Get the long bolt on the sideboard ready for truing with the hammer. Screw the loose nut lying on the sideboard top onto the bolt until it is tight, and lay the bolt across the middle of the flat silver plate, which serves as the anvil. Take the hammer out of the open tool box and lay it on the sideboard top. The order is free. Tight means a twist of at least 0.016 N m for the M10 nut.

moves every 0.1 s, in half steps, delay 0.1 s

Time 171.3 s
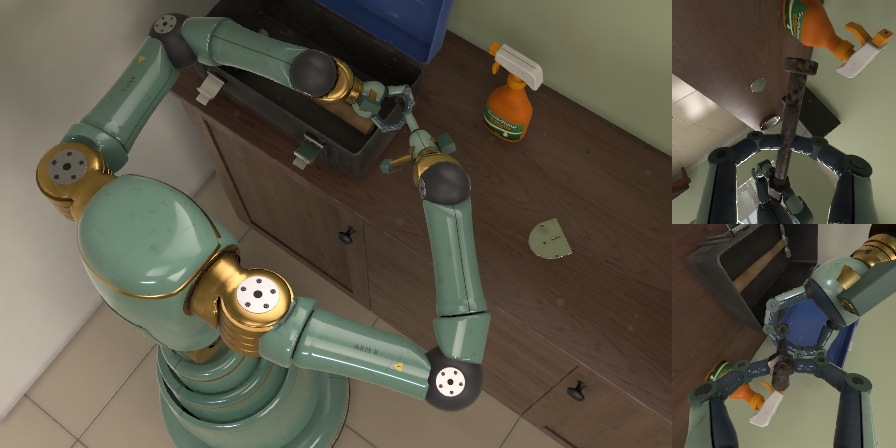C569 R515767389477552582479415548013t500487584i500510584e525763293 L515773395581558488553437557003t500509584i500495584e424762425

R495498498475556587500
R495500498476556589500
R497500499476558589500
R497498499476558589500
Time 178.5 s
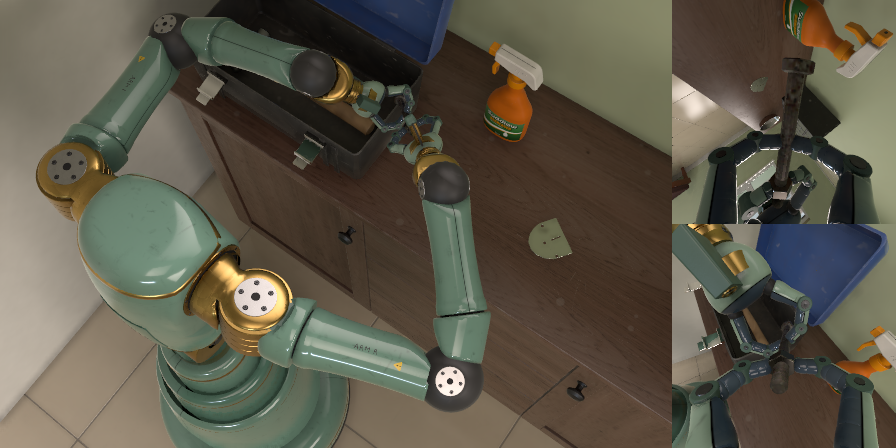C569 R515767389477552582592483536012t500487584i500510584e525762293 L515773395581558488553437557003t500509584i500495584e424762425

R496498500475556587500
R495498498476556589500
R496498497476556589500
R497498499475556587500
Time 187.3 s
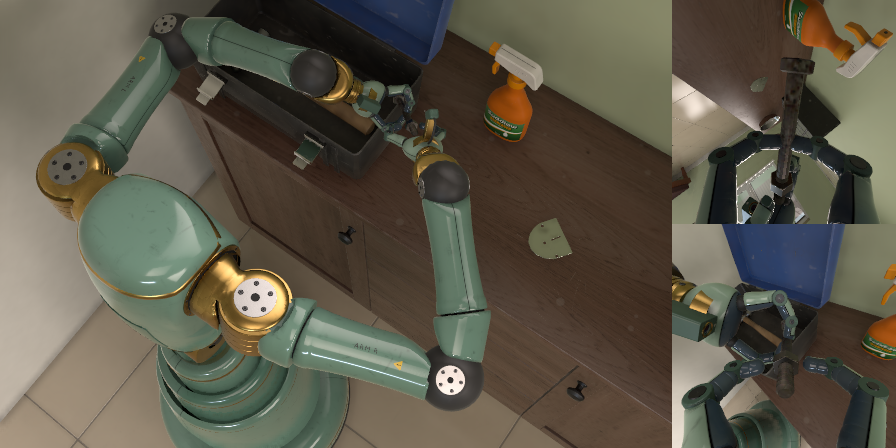C569 R515767390477552582597514519026t500481585i500518585e525762293 L515773395581558488553438557003t500509584i500495584e424762425

R496500500524444411500
R497498499524444411500
R497498499525444413500
R497498499525444413500
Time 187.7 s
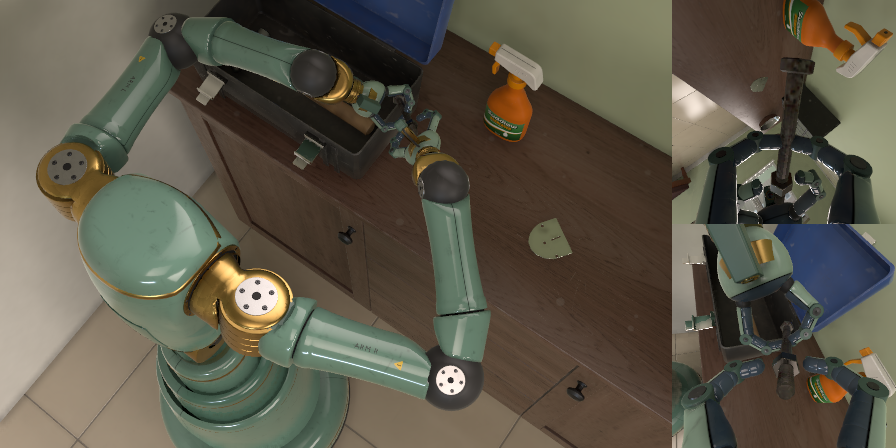C569 R515768390477552582568449552026t500481585i500518585e525762293 L515773395581558488553438557003t500509584i500495584e424762425

R496498500524444411500e502498504
R496498500524444411500
R497498499524444414500
R497498499524444414500
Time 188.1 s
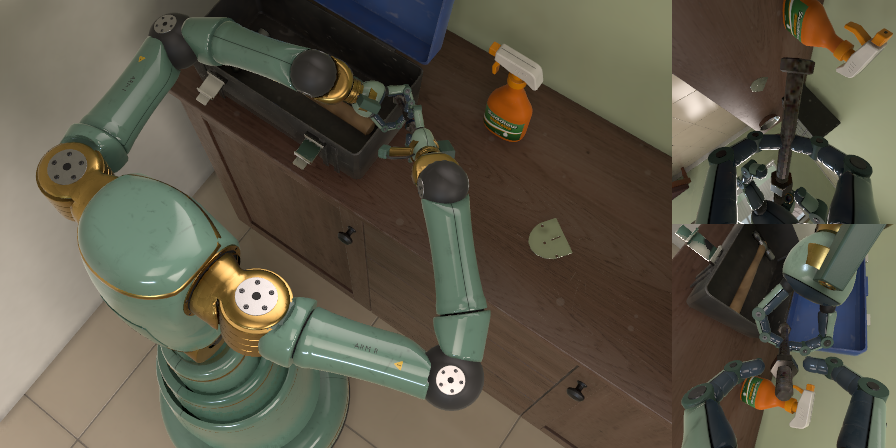C569 R515768390477552582497415553026t500481585i500518585e525762293 L515773395581558488553438557003t500509584i500495584e424762425

R497498499525444413500
R497498499525444413500
R497498499524444411500
R496498500524444411500
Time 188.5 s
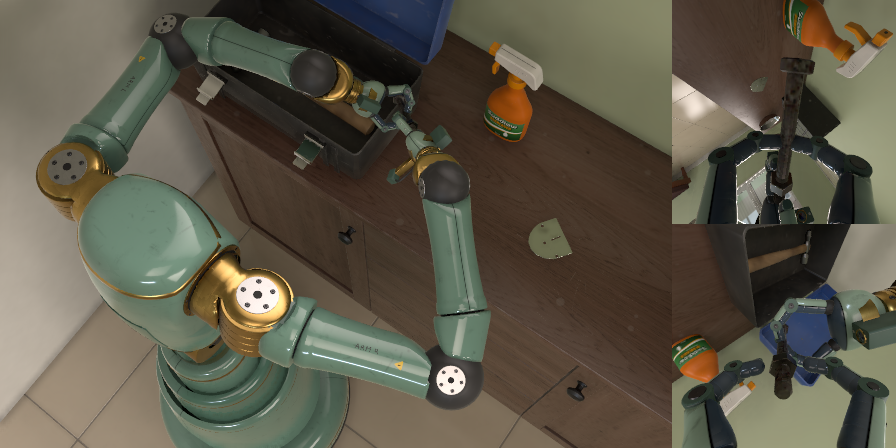C569 R515767390477553582428434522026t500481585i500518585e525763294 L515773395581558488553438557003t500509584i500495584e424762425

R496498500525444413500
R497498499525444413500
R497500499525444413500
R497498499525444413500e501498502
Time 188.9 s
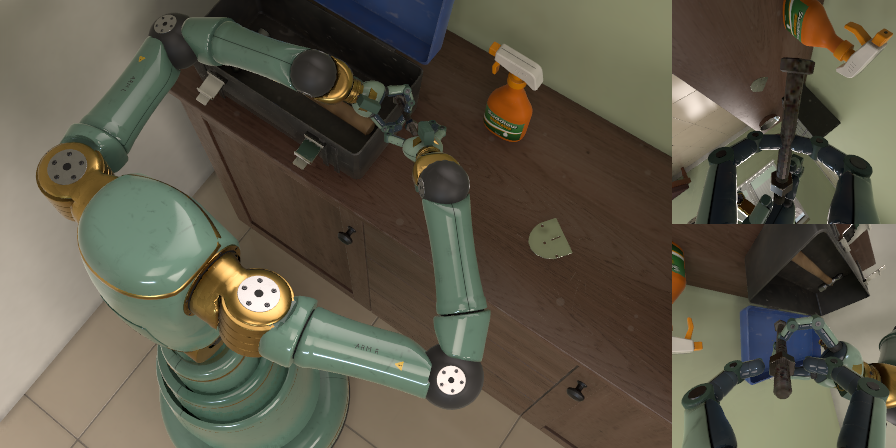C569 R515768390477552582403493477026t500481585i500518585e525764294 L515773395581558488553438557003t500509584i500495584e424762425

R496498500525444413500
R496498500523450418500t500505500i500495500
R497498499514468449500
R497498499504488480500t500505500i500495500
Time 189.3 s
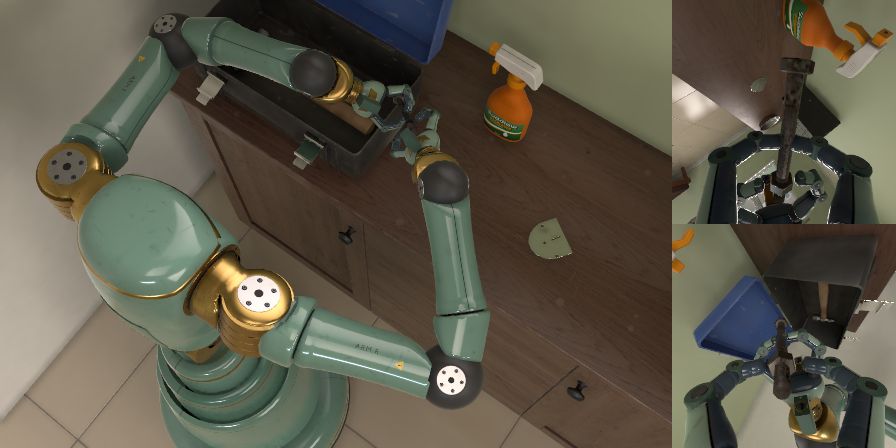C569 R515768390477552582432552448022t500483585i500516585e525764294 L515773395581558488553438557003t500509584i500495584e424762425

Ri500495500
R496498500499504507500t500502500i500495500
R497498499491524537500t500497500i500495500
R497498499480546569500t500500498i500497498
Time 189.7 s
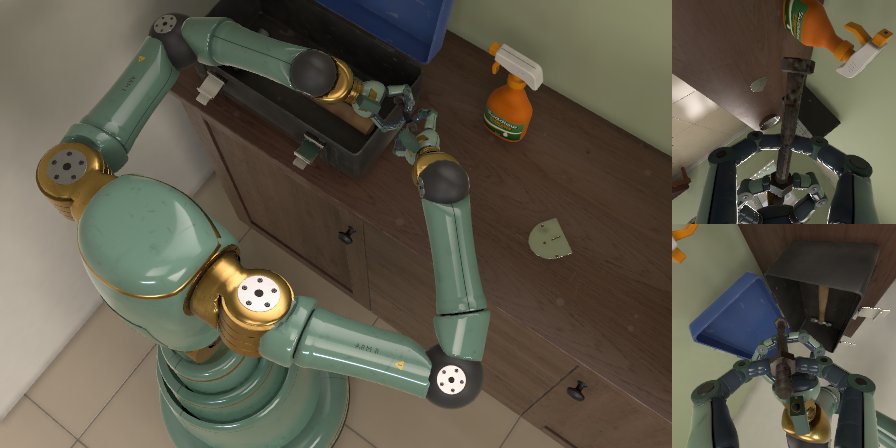C569 R515767390477552582430550448014t500486585i500512585e525764294 L515773395581558488553438557003t500509584i500495584e424762425

R496498500476554584500t500504496i500494495
R496498500476556586500t500508495i500491494
R497498499476556586500t500507497i500492495
R497498499475556587500t500508497i500490495
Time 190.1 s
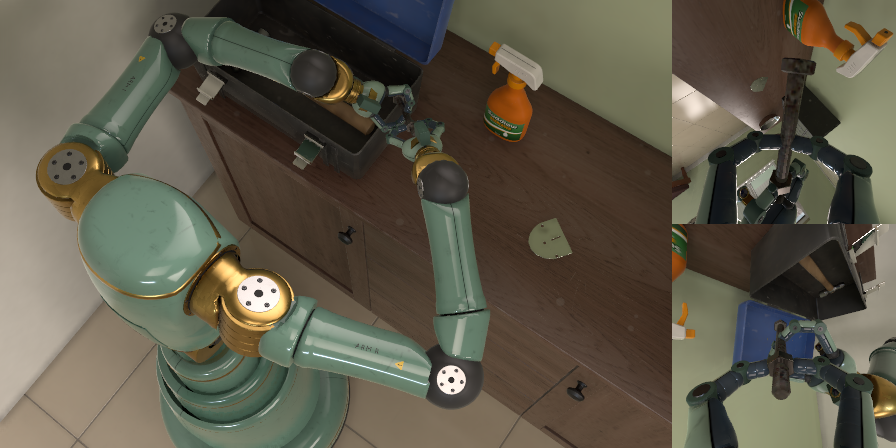C569 R515768390477552582403489480013t500486583i500510584e525764294 L515773395581558488553438557003t500509584i500495584e424762425

R497498499475556587500
R497498499475556587500t500507497
R497498499476556586500i500489494
R497498499476556586500e501492502
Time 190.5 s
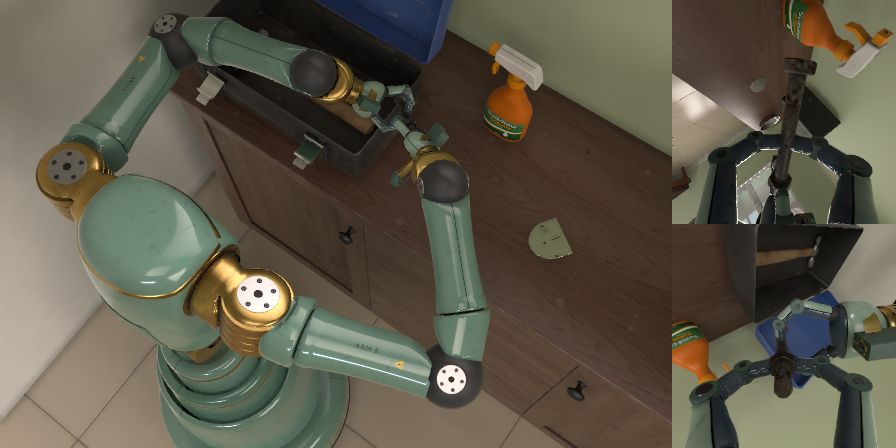C569 R515767390477553582432431525012t500487584i500510584e525764294 L515773395581558488553437557003t500509584i500495584e424762425

R496498497475556587500
R496498497475556587500
R496500500476556586500
R496498500476556586500
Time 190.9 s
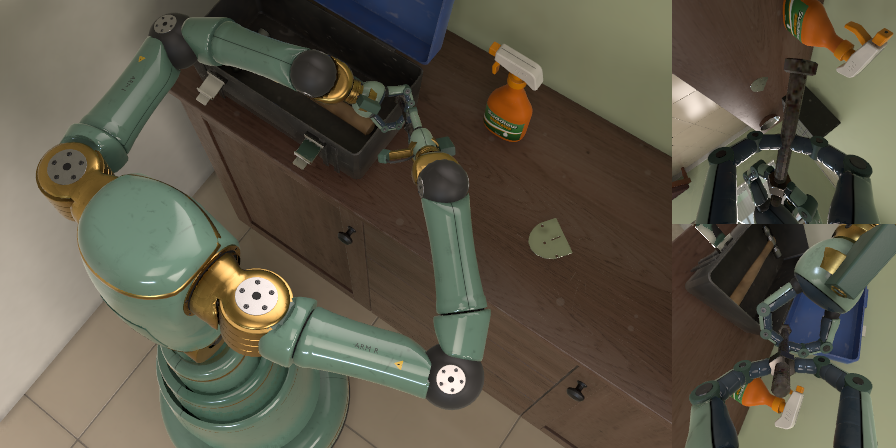C569 R515768390477553582502416555012t500487584i500510584e525762294 L515773395581558488553437557003t500509584i500495584e424762425

R497498499476556586500
R497498499476556589500
R497498499476556589500
R496498500476556586500
